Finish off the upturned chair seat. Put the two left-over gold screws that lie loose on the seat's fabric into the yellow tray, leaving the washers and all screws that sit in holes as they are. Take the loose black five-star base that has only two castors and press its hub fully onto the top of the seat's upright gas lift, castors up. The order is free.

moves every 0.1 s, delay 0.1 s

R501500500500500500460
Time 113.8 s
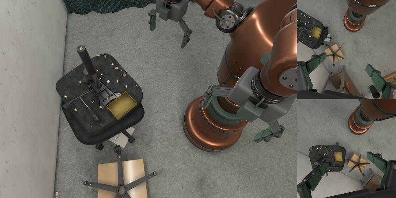C563 R521652396500600500579500439138e516623474 L556623297500600500579500439138e636596289

R498504501500501500460
R495511503500504500460
R489521505500507500460e491528501
R484531508500510500460e494534507
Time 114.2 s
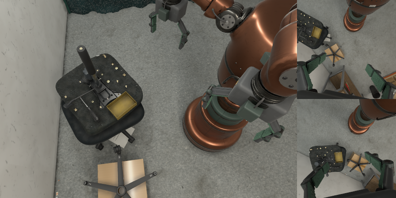C563 R520653397500600500579500438128e515626474 L556623297500600500579500439138e636596290

R480539511500513500460e498536511
R477547513500515500460e503536517
R474553513500518500460e508531521
R472558514501519500460e513523525
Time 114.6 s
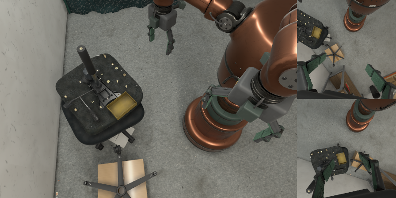C563 R513668400501600500568499426087e513638477 L556623297500600500579500439138e636596289

R471561514501520501460e516517527 L501500500
R471562515500520501462e517515525
R471563515500520501500e514517520
R471562515500520501500e512519518
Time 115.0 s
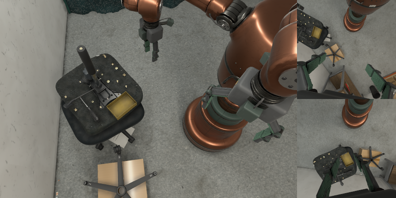C563 R503688405501600500549500413051e518645486 L556623297500600500579500439138e636596289

R472561515500520501500
R472562515500520501500
R472563516500520501500
R472563516500519501500
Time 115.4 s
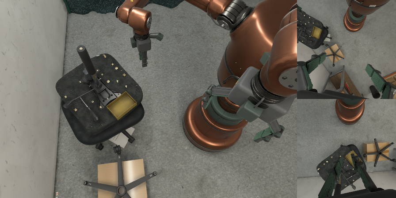C563 R493710410501600500527500404036e521651491 L556623297500600500579500439138e636596289

R472562516500519501500
R472560515499520501500
R470558514499520501500
R468559513499520501500
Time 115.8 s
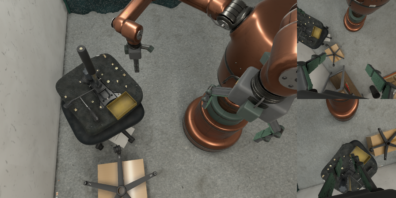C563 R484731415501600500504500400036e523658492 L556623297500600500579500439138e636596289

R467560512500520501500
R469561512500520501500
R471560512500520501500e500538491
R473560514499520501500e502541490
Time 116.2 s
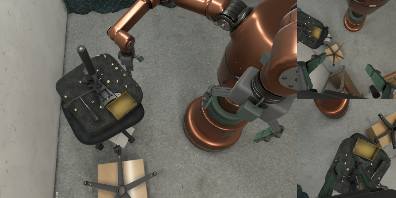C563 R473751420501600501481501402036e522667490 L556623297500600500579500439138e636596289

R475561514499520501500e503541489
R478562513500517501500e503541486
R481563510500515501500e503541483
R486562507e503539482
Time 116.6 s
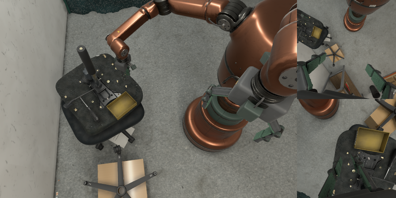C563 R465769425502600500461501408036e522681486 L556623297500600500579500439138e636596289

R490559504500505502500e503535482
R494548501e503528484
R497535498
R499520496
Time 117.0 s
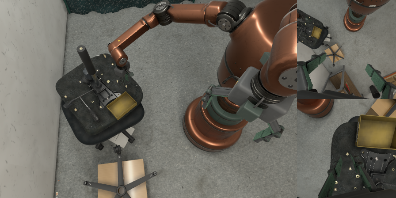C563 R461791427501600500454501411036e523693480 L556623297500600500579500439138e636597289

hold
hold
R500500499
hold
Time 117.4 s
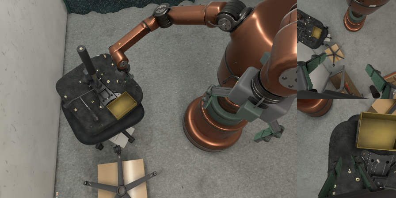C563 R461795426500600500454500411036e524696478 L556623297500600500579500439138e636596289

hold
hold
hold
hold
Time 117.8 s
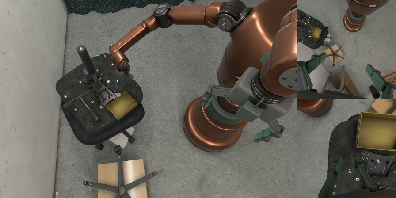C563 R461795426500600500454500411036e524696478 L556623297500600500579500439138e636596289

R496499503
R490498507
R478498514
R468500520
R463502524
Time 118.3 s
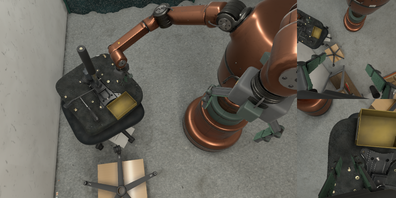C563 R458795428500600500454500411036e523696477 L556623297500600500579500439138e636596289

R465506523
R475511517
R486517509
R495519504
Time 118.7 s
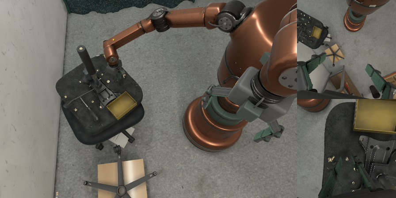C563 R446796436501600500454500411036e519697470 L556623297500600500579500439138e636596289

R498517501
R499510500
R500505500
hold
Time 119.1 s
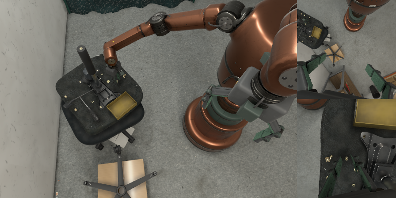C563 R445802436500600500454500411036e518700466 L556623297500600500579500439138e636596289

R501500500500500500464
hold
hold
hold
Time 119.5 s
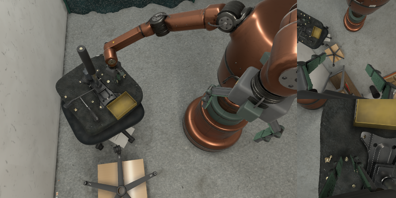C563 R445803436500600500454500411033e519700465 L556623297500600500579500439138e636596289

hold
hold
hold
hold
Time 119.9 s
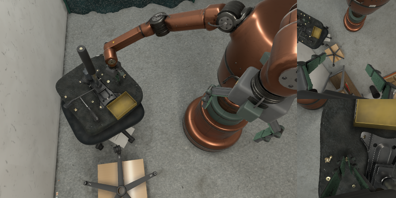C563 R445803436500600500454500411011e518700465 L556623297500600500579500439138e636596289

R500498500
R500493500
R499484501
R500470501e501487516
